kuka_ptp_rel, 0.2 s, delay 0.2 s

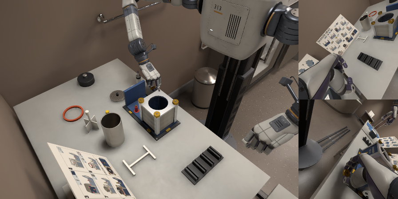R joints 82 72 -122 123 97 -30 -60, 345 -216 921, 10 0 -99, -4 100 0, 19, tips 16 29 124, 24 64 125, 6 63 125, -10 42 56, -22 42 51. L joints 83 94 -86 125 86 -50 4, 433 354 1098, 0 0 -100, -88 48 0, 20, tips 17 -23 106, 17 -72 108, 6 -44 74, -10 -40 66, -22 -39 59. Torso joints 809. Base. Camera 907 404 1678, -46 -53 -71, -73 68 -3

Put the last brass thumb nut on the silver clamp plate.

R: PTP_REL {A1 2.31, A2 1.52, A3 1.64, A4 2.25, A5 0.43, A6 -3.17, A7 1.92}
R: GRIP(4.2)
R: SET_thumb({thumb_x 0.7, thumb_y 1.1, thumb_z -0.1})
R: SET_index({index_x -0.3, index_y -1.0, index_z 0.0})
L: GRIP(19.8)
